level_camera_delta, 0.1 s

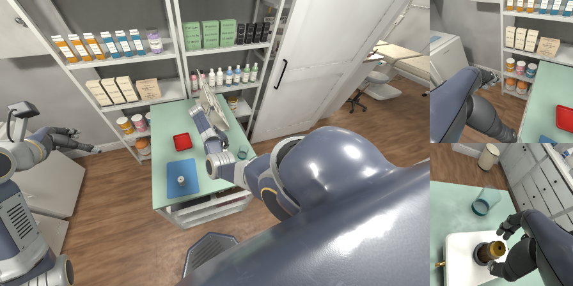R 26 652 501, 0 100 0, 89 0 -45, 46, tips 15 16 124, 24 77 125, 6 77 125, -10 40 66, -21 39 60. L -402 348 280, 29 81 51, 84 4 -54, 96, tips 15 12 123, 21 -106 124, 4 -106 125, -13 -107 122, -28 -104 102. Base. Head -36 52. Camera 760, 0 79 62, 100 0 0

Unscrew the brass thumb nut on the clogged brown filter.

R499501500500500500501t500500500i500499500m500500500r500500500l500500500 L500500500500500500500 B500500500 E500499
